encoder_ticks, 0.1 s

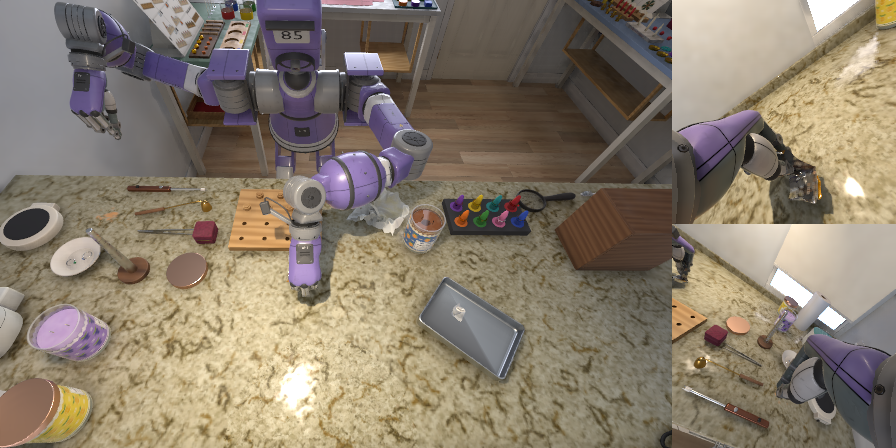R joints 117 114 -38 121 105 -92 21, 300 -433 208, 0 0 -100, 99 -12 0, 0, tips 13 42 124, 17 51 125, 6 45 63, -10 43 56. L joints 127 19 -85 83 59 -81 66, 640 6 49, 0 0 -100, -100 0 0, 0, tips 14 -40 125, 24 -49 125, 4 -48 126, -10 -41 57. Torso joints 331. Base. Camera 926 45 694, -57 6 -82, 5 100 4
3381,3342,1614,3430,3248,997,2286,0,13,42,124,17,51,125,6,45,63,-10,43,56,3492,2265,1082,2995,2724,1132,2795,0,14,-40,125,24,-49,125,4,-48,126,-10,-41,57,331,0,0,2048

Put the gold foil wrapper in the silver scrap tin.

3381,3341,1613,3430,3247,997,2286,0,16,56,120,19,38,121,7,44,63,-10,43,56,3507,2278,1096,2997,2741,1118,2776,0,16,-57,119,21,-40,121,5,-40,121,-10,-41,57,331,0,0,2048
